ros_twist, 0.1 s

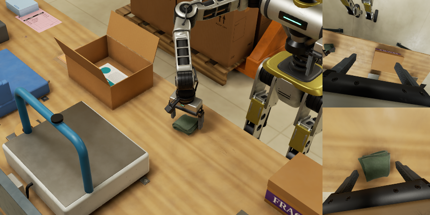R 498 -134 35, -12 -3 -99, 26 -97 0, 106. L 340 276 374, 0 0 -100, 0 100 0, 110. Camera 1447 731 1234, -51 -54 -66, -73 69 0

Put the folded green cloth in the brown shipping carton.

right_twist: {linear: {x: -0.001, y: 0.007, z: -0.056}, angular: {x: 0.00, y: 0.00, z: 0.00}}
right_gripper: {position: 0.106}
left_twist: {linear: {x: 0.000, y: 0.000, z: 0.000}, angular: {x: 0.00, y: 0.00, z: 0.00}}
left_gripper: {position: 0.110}
